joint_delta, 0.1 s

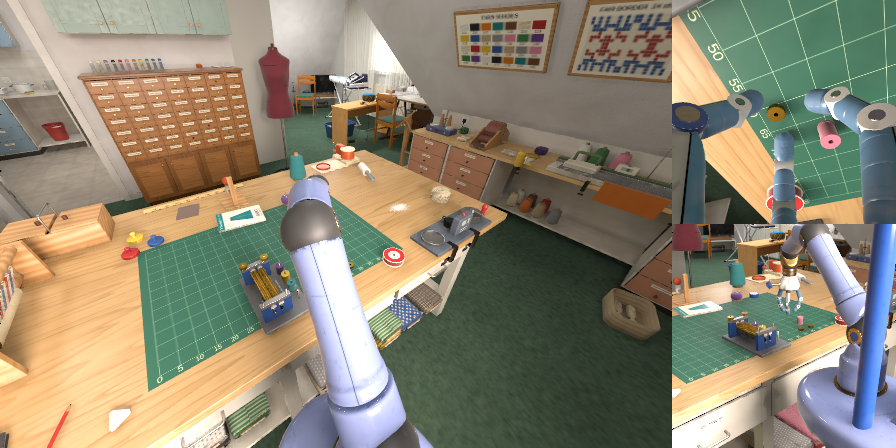R joints 2 40 -28 77 19 68 17, 575 -173 103, 0 0 -100, 67 -74 0, 38, tips 0 -27 147, 24 14 147, -23 14 146. Torso joints 529. Camera 15 106 689, 68 -42 -60, -52 -85 0

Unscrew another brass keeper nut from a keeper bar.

R479503479484512519604501t500499500i500501500m500500500
